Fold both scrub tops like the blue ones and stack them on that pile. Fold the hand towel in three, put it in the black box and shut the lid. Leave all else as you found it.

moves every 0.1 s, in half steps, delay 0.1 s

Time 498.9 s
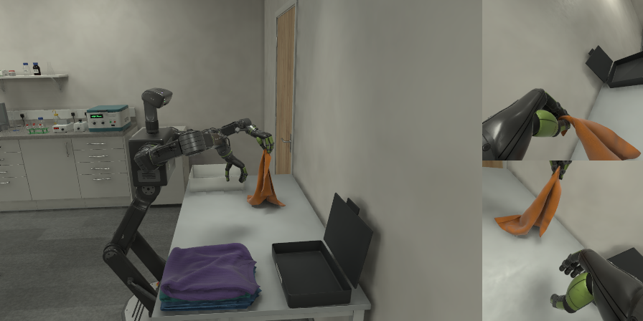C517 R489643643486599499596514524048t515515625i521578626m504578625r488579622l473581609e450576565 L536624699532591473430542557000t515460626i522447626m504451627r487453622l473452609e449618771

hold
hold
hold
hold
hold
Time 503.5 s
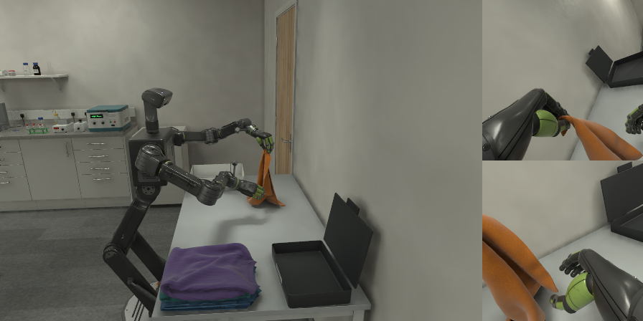C517 R520673677548557566581501441050t515514625i521579626m504579625r488579622l472582609e461637585 L536624699532591473430542557000t515460626i522447626m504451627r487453622l473452609e449618771

R517508535e494534541
R516514529
R513514521500500500500
R509510514
R503506506
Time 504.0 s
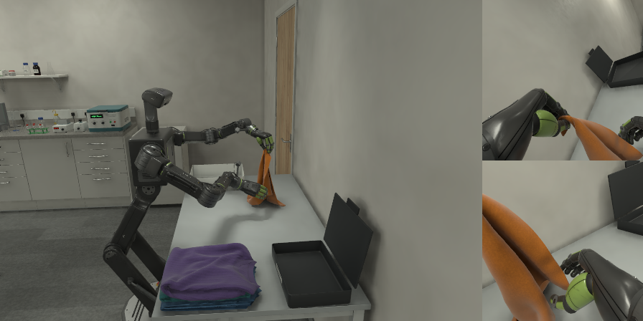C517 R525677685549557566580500441050t515514625i521579626m504579625r488579622l472582609e460644595 L536624699532591473430542557000t515460626i522447626m504451627r487453622l473452609e449618771

hold
hold
hold
Rt500505500i500494500m500495500r500495500l500496500
hold
Rt500506500i500494500m500495500r500495500l500496500
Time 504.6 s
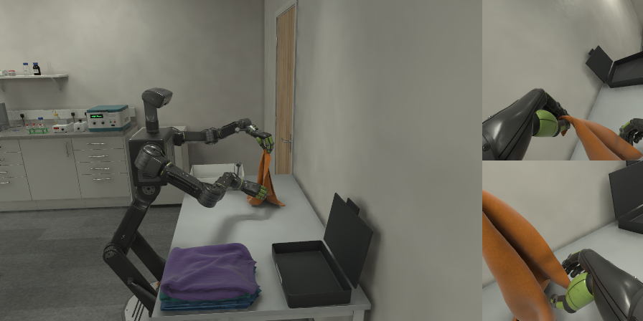C517 R525677685549557566580500441046t515516625i521577626m504577625r488577622l472580609e460645596 L536624699532591473430542557000t515460626i522447626m504451627r487453622l473452609e449618771

Rt500505500i500493500m500495500r500494500l500496500
Rt500505500i500493500m500495500r500494500l500496500
Rt500505500i500493500m500495500r500494500l500496500
Rt500505500i500493500m500495500r500494500l500495500
Rt500506500i500493500m500495500r500494500l500495500
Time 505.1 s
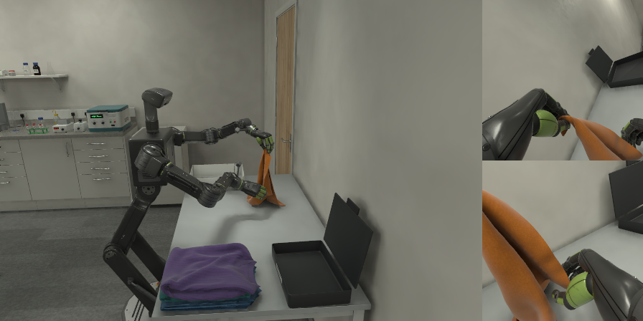C517 R525677685549557566580500441029t515524625i521566626m504569625r488569622l472574609e460645596 L536624699532591473430542557000t515460626i522447626m504451627r487453622l473452609e449618771

Rt500506500i500493500m500495500r500494500l500495500
Rt500506500i500492500m500495500r500494500l500495500
Rt500506500i500492500m500495500r500494500l500495500
Rt500506499i500492499m500495500r500494500l500495500
Rt500506500i500492499m500495500r500494500l500494500
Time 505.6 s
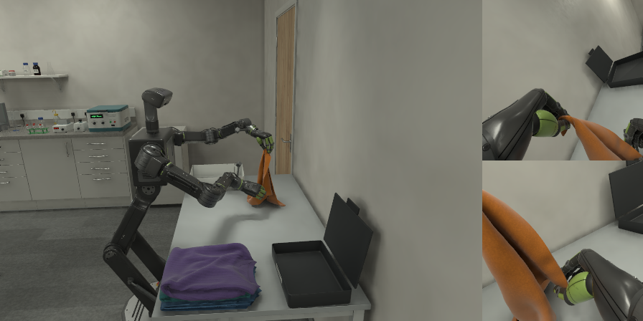C517 R525677685549557566580500441011t515532625i521555626m504562625r488559622l472566609e460645596 L536624699532591473430542557000t515460626i522447626m504451627r487453622l473452609e449618771

Rt500506500i500493499m500495500r500494500l500494500
Ri500495499m500495500r500494500l500494500
Rt500507499m500495499r500494499l500494500
Rt500504499i500497499m500495500r500494499l500494500
Rm500495500l501494500
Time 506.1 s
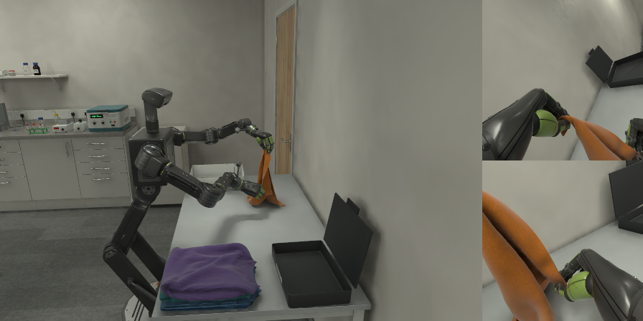C517 R525677685549557566580500441002t515535626i522551626m504554625r488550622l472557609e460645596 L536624699532591473430542557000t515460626i522447626m504451627r487453622l473452609e449618771

Rm500495500l501494500
Rm500494500l501495500
Rt501513496i499493497m500498498
Rt503528489i498486494m500495496
Rt505541480i497479490m500491494
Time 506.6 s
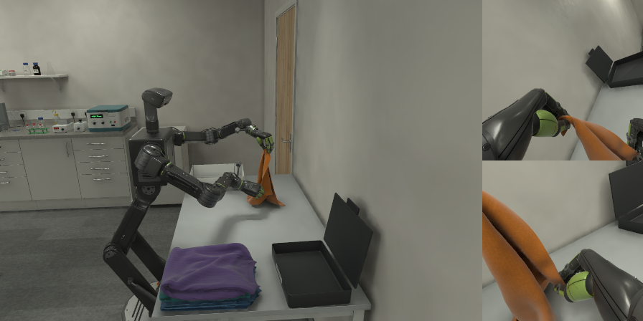C517 R525677685549557566580500441001t515534626i522550625m504550626r488547621l473549610e460645596 L536624699532591473430542557000t515460626i522447626m504451627r487453622l473452609e449618771

Rt505544477i496477488m501489494
Rm501490495
hold
R498496496
R495486490496498499500 L496488499500498500500
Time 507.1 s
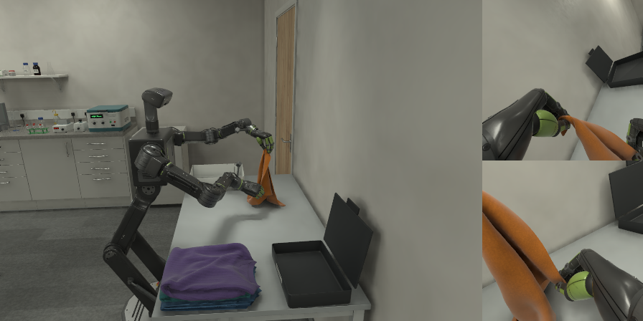C517 R525677685549557566580500441000t514538625i522551626m502549625r488547621l473549610e460645596 L536624699532591473430542557000t515460626i522447626m504451627r487453622l473452609e449618771

R494474483491496497500 L492478500499496499500
R492456471486494495500 L487464499500492497500
R490440461480492492500e512456461 L483454500500490497500
R492434456477490492500e513446457 L483450500498488496500
R492432456477488492500e509446456 L483454500498488496500
